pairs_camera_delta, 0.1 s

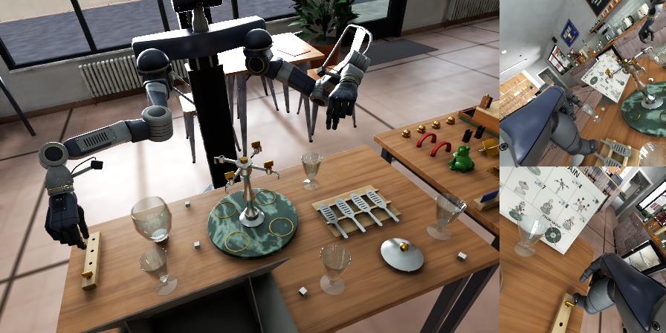R -449 199 814, 13 83 54, 26 50 -83, 13, tips 15 27 124, 15 67 126, 6 44 74, -10 40 66, -21 39 60. L 252 -126 920, -14 97 18, 45 -10 89, 48, tips 15 -4 124, 15 -89 125, 6 -43 74, -10 -40 66, -21 -39 59. Base. Camera 765, -10 -79 -61

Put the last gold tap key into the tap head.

R: position x=-22 y=+32 z=+10 rotation rx=-0.4 ry=+0.0 rz=+0.2 grip=-1 thumb thumb_x=+0 thumb_y=+0 thumb_z=+0 index index_x=+0 index_y=+0 index_z=+0 middle middle_x=+0 middle_y=+0 middle_z=+0 ring ring_x=+0 ring_y=+0 ring_z=+0 little little_x=+0 little_y=+0 little_z=+0 | L: position x=+0 y=+0 z=+0 grip=-1 thumb thumb_x=+0 thumb_y=+0 thumb_z=+0 middle middle_x=+0 middle_y=+0 middle_z=+0 ring ring_x=+0 ring_y=+0 ring_z=+0 little little_x=+0 little_y=+0 little_z=+0
